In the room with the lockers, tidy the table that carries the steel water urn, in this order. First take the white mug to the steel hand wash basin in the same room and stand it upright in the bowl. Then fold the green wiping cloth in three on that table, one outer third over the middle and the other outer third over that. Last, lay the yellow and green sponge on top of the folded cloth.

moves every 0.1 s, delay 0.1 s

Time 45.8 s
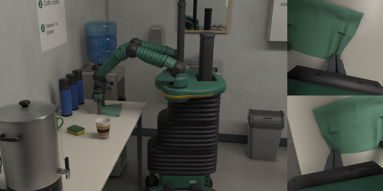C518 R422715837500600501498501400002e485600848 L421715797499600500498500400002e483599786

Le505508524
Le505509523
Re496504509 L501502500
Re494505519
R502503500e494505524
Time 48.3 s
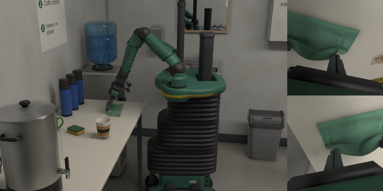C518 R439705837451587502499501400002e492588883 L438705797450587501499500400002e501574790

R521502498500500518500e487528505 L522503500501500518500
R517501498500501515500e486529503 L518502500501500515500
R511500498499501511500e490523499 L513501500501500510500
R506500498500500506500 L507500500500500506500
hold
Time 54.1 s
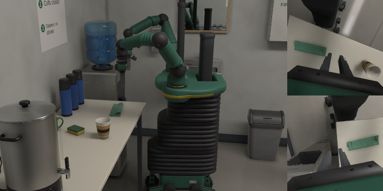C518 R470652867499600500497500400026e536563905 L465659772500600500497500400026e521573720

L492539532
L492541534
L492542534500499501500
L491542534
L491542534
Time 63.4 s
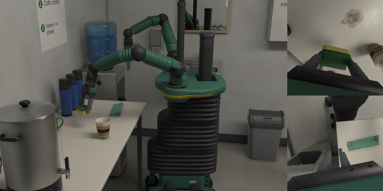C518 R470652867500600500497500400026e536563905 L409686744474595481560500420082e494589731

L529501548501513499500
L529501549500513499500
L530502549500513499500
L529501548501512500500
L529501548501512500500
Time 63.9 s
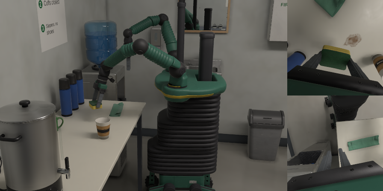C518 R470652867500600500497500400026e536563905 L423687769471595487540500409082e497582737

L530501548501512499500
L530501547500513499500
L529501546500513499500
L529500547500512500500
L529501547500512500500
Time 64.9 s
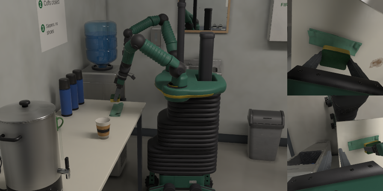C518 R470652867499600500497500400026e536563905 L449696814469595499499499400082e489584757

L502533500501503500500
L501524498
L501517499
L501508499
L501502499
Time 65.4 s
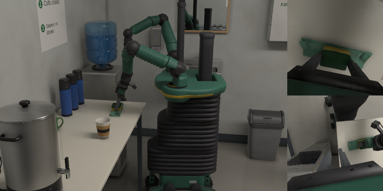C518 R470652867499600500497500400026e536563905 L450711815469595501496500400082e484592760

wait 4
L501499499
hold
hold
L500499499500500500528
hold
hold
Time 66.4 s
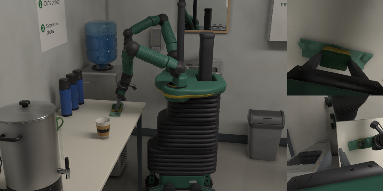C518 R470652867500600500497500400026e536563905 L450711815469595501496500400093e484592759

hold
hold
hold
L501494499
L501485499
L502473499
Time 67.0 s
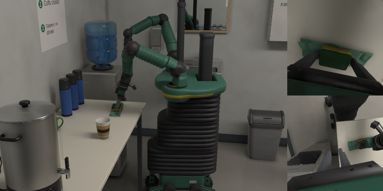C518 R470652867500600500497500400026e536563905 L450709815469595501496500400110e485590759

L503461498
L506453496e520472487
L511449494
L517450491
L520454489
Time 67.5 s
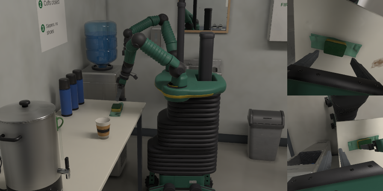C518 R470652867500600500497500400026e536563905 L454686813469595501496500400110e497574753

L519462489
L514473492
L508484495
L504493497
hold
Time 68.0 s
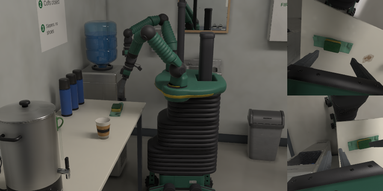C518 R470652867500600500497500400026e536563905 L460674810469595501496500400110e507566749

hold
hold
hold
hold
hold
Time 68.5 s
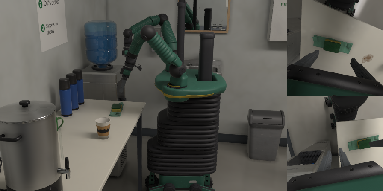C518 R470652867500600500497500400026e536563905 L460674810469595501496500400110e507566749

hold
hold
hold
hold
hold
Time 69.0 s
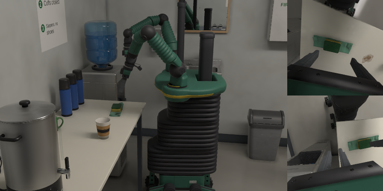C518 R470652867500600500497500400026e536563905 L460674810469595501496500400110e507566749

done
